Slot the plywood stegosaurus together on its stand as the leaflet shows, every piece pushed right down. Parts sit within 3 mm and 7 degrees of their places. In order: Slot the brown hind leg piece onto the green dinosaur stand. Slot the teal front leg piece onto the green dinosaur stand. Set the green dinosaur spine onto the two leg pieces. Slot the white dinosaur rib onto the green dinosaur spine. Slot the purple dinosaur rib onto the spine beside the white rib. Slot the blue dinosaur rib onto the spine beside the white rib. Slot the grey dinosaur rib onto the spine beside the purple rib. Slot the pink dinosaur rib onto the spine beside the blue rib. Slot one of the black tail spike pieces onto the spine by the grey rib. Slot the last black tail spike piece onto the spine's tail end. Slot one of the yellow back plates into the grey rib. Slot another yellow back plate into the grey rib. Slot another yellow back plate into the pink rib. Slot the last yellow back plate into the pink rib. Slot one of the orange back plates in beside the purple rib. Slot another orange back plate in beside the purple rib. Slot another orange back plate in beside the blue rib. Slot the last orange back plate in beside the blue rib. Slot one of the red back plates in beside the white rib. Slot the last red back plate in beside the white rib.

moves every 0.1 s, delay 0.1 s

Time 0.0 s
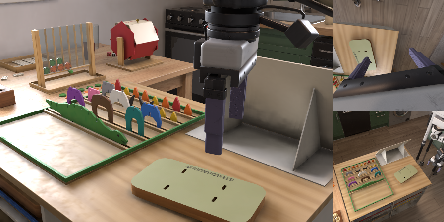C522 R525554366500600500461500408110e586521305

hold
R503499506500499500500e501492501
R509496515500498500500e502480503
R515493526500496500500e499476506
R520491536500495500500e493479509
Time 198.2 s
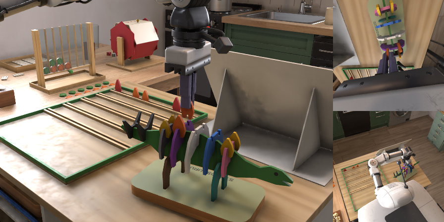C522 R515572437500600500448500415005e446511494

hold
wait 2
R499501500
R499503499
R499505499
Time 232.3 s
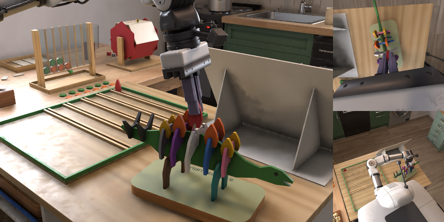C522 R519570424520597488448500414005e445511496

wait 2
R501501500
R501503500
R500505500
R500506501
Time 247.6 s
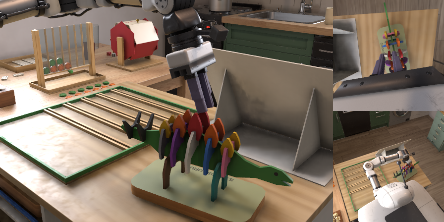C522 R525570431529594482448500414021e441519502

R501473497506500509540
R503472493508500512540
R505470489509500514540
R507471486508500513540
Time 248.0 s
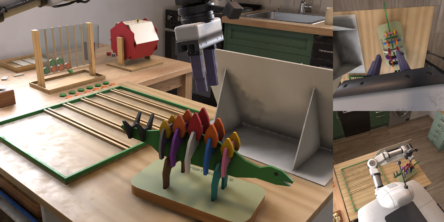C522 R526558429515598491448500415048e446511494

R507476485507500511540
R506482488505500508540
R505488492503500505540
R503495497502500502529
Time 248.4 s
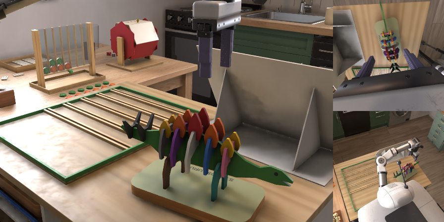C522 R528548424501600499448500415088e455504478

R501499499
R500500500500500500500
hold
hold
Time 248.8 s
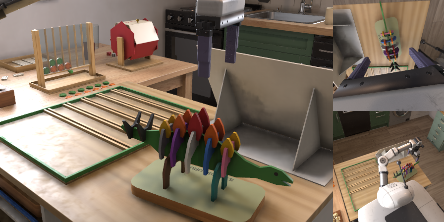C522 R529547424500600500448500415110e457503475

hold
hold
hold
hold
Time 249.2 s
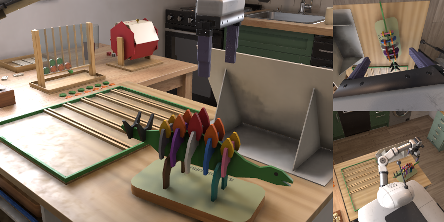C522 R529547424500600500448500415110e457504476

hold
hold
hold
hold
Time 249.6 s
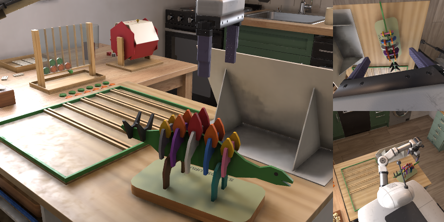C522 R529547424500600500448500415110e457504476

done
